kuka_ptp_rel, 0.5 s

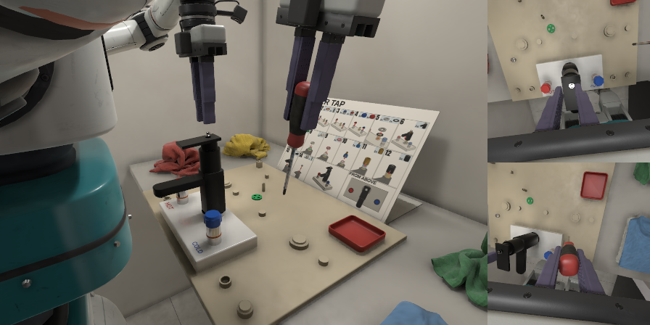R joints 115 42 -91 109 -63 87 -111, 395 -111 304, 0 21 -98, 0 -98 -21, 29. L joints 103 34 -77 120 110 -101 89, 332 106 277, 0 -1 -100, 0 -100 1, 24. Torso joints 357. Base. Camera 117 -397 382, 49 79 -36, 85 -53 -2

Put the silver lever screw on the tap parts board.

R: PTP_REL {A1 -0.08, A2 0.07, A3 -0.02, A4 0.00, A5 -0.07, A6 -0.02, A7 -0.09}
R: GRIP(0.3)
L: PTP_REL {A1 -0.27, A2 -1.98, A3 -0.83, A4 -0.82, A5 -0.63, A6 0.15, A7 0.93}
